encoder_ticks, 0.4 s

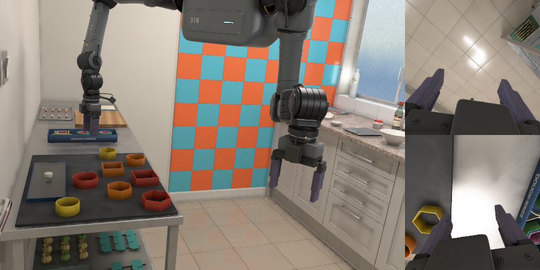R joints 3 93 -74 106 -19 -12 110, 142 -542 96, 1 0 -100, -27 -96 0, 75. L joints -16 -4 29 123 14 -107 -43, 274 420 190, 0 0 -100, 0 -100 0, 94. Torso joints 666. Base. Camera 1080 726 524, -78 -57 -26, -61 79 9
2079,3112,1211,3250,1830,1916,3304,75,1866,1998,2382,3444,2206,829,1563,94,666,0,0,2048

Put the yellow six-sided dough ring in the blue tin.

2080,3050,1225,3349,1794,1763,3271,75,1866,1998,2382,3444,2206,829,1563,94,666,0,0,2048
